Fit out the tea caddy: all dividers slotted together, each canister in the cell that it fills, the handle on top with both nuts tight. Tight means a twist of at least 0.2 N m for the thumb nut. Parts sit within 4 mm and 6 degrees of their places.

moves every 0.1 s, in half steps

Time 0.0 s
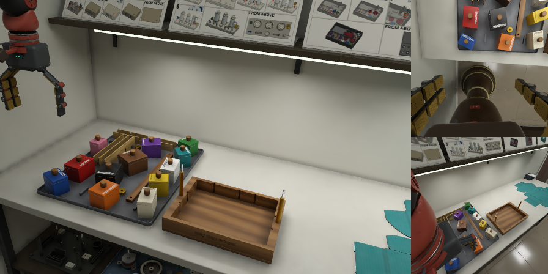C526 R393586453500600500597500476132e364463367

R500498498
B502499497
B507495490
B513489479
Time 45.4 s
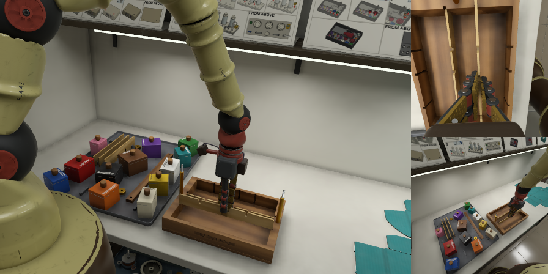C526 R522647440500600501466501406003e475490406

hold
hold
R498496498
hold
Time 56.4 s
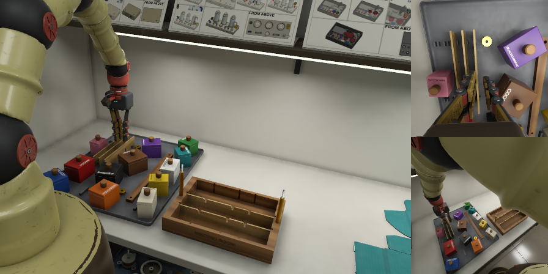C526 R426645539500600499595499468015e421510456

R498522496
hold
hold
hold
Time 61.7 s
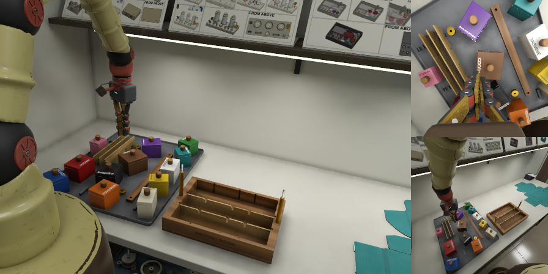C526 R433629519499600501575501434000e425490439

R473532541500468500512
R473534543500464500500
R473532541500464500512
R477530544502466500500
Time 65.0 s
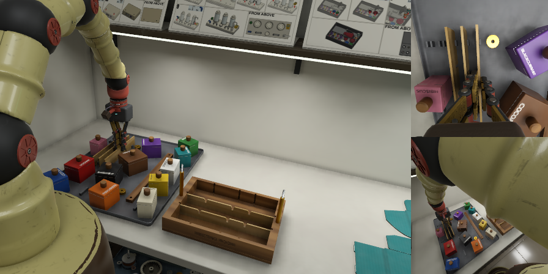C526 R425657539499600500595501468004e422517459

hold
hold
hold
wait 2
R500494496
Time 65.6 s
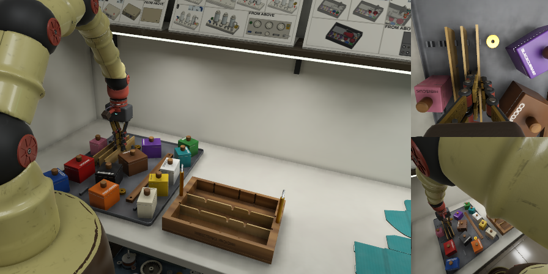C526 R425657539499600500595501468003e422517459

R500490496
R500488498
R500488498
R500490498
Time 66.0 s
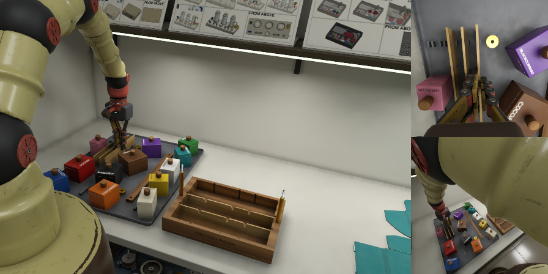C526 R425655539499600500595501468003e422516459

R500488496
R500486496
R500484496
R500484496
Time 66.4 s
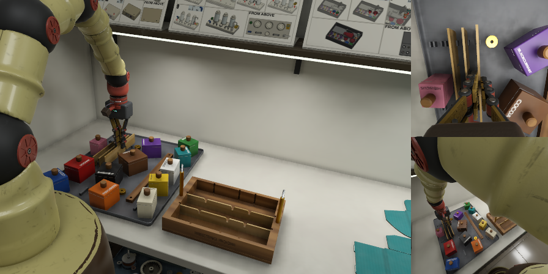C526 R425653539499600500595501468003e422515458

R500484496
R500486496
R498490496
hold
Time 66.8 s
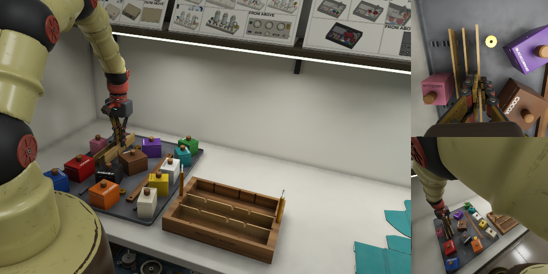C526 R425652539499600500595501468003e422513458

hold
R500494498
hold
R500486496
R501466494
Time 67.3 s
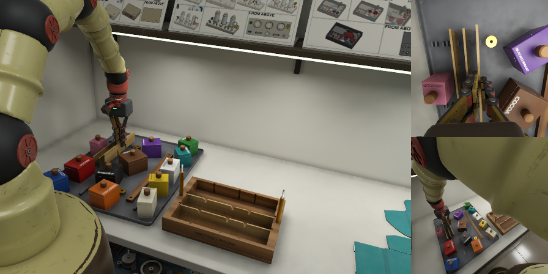C526 R425651539499600500595501468003e421513458

R500442484502504500500
R497426457502512500500
R496428429500522500500
R502434416498528500500
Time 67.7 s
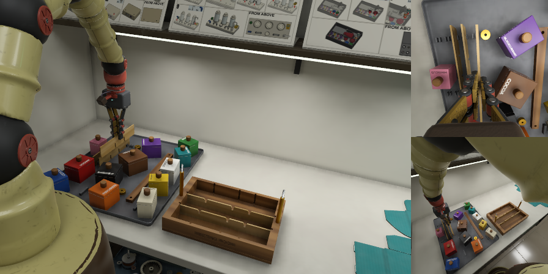C526 R424639532499600502592501461003e421501449

R513446421498534500500
R531460437496538500500
R544472451496540502500
R551476462498540502500
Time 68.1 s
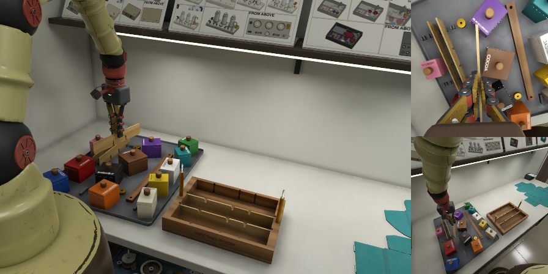C526 R429631518499600501580501439003e423491440

R553476464500540500500
R553474464498542498500
R553472464498542498500
R553476464498540500500
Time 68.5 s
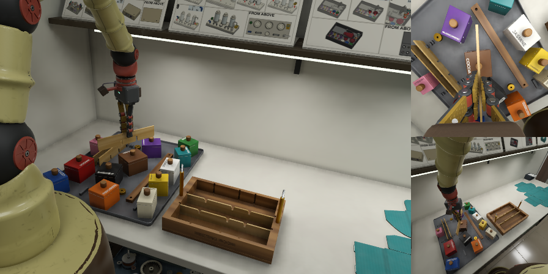C526 R440627512500600501559501419003e428486434

R554478466500540500500
R553478464500540500500
R552476466500540500500
R551474464498540500500
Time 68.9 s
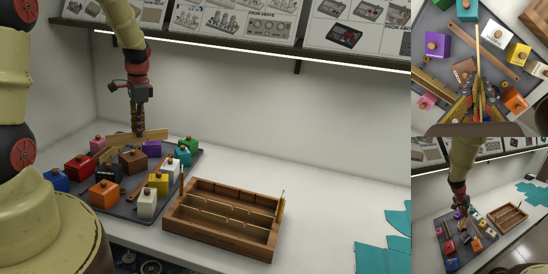C526 R451623505499600501534501406003e433483428

R551474464498540500500
R551474462500540498500
R553476462500542498500
R553476462500542500500
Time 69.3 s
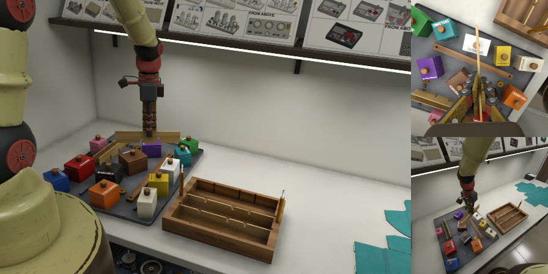C526 R461618498500600501507501400003e436479422

R553476464498540500500
R553476464498540500500
R551476464498540500500
R551476464500540500500
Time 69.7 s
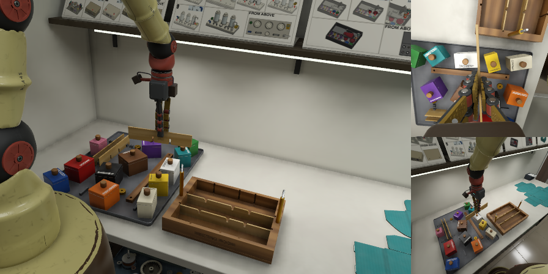C526 R471614492499600500478500402003e440477417

R553480460500540498500
R557488456500540498500
R560494455500540500500
R562496455500540500500
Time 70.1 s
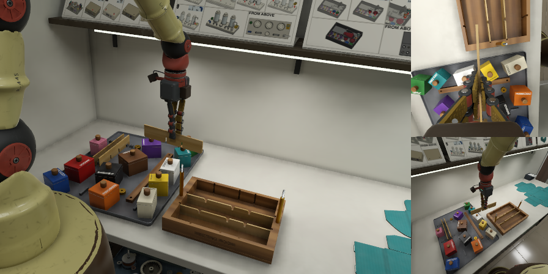C526 R483612484499600501452501412003e444475412

R562498453498540500500
R564500451498542500500
R564500449498542500500
R562500451500540498500
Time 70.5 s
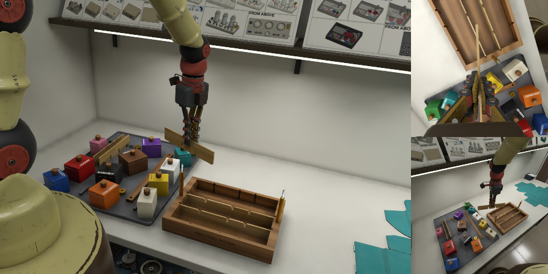C526 R495612475499600500429499430003e449475409

R562498451500540498500
R560498453500540498500
R562498455498540500500
R562498455498540500500
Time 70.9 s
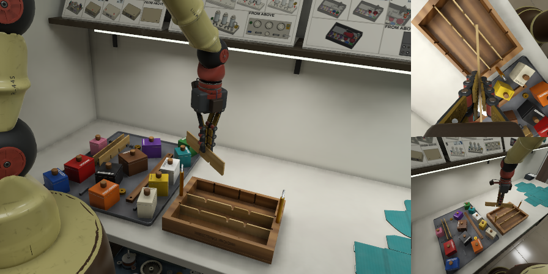C526 R508613466499600501412500452003e454475405

R562496453498540500500
R560498451500540498500
R560498451500540498500
R562500453500540498500
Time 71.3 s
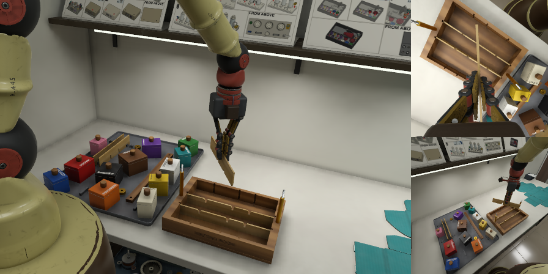C526 R520613457499600501402499478003e460476402

R562502455498540500500
R560504455498542500500
R555512456498542498500
R549528459500540498500
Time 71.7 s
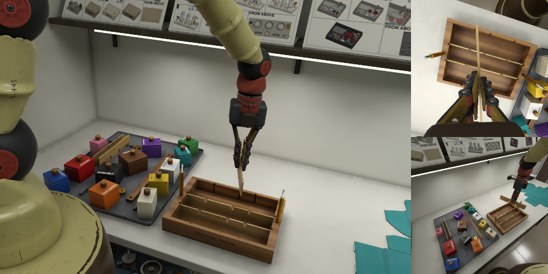C526 R532615448499600500400499507003e467478400

R541550462500538498500
R536572470500536500500
R529586479500530498500
R516596486500518498500
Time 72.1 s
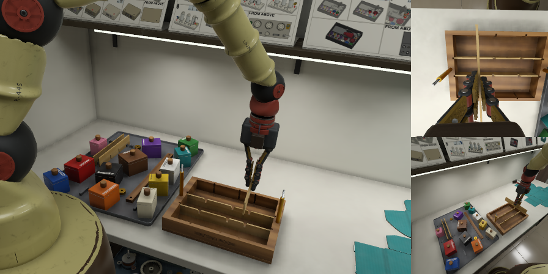C526 R540628442499600500405499532003e476486401

R505590495
R496568498
R494544497500500498500
R496516500
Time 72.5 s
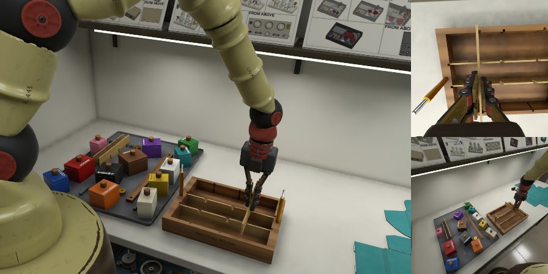C526 R541643441500600500406500535003e482494404

hold
hold
hold
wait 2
R498498500
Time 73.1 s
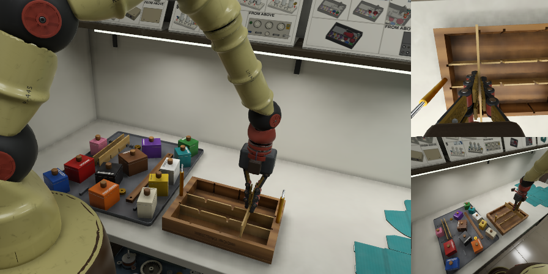C526 R541644441500600500406500535003e483494405

hold
R496498500
hold
R498496500
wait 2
R496498500
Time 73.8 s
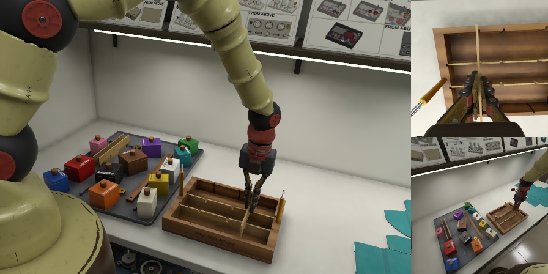C526 R541644442500600500406500535003e483495405

R494498501
hold
hold
hold
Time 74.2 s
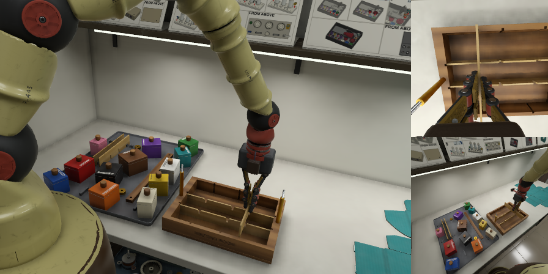C526 R540644442500600500406500535003e482495405

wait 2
R498498498
R498498500
R498500500
hold
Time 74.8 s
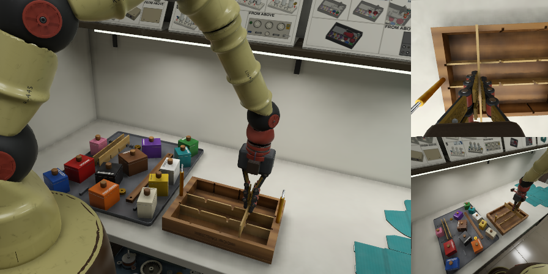C526 R540645442500600500406500535003e482495405

R498500500
hold
hold
R500498498
R498500498
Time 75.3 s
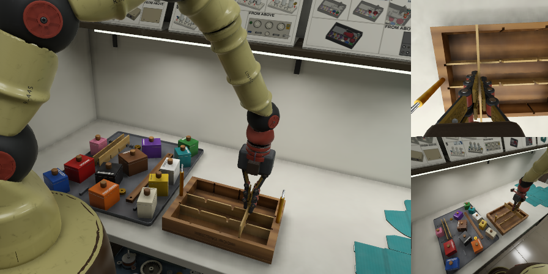C526 R540645442500600500406500535003e483495405

R498500500
R498500500
hold
R498500498
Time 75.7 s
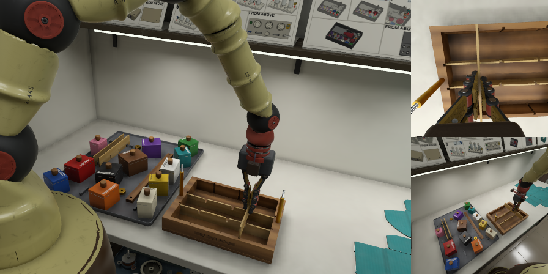C526 R540646442500600500406500535003e483496406

R498500498
R498502498
R498502500
R498502500
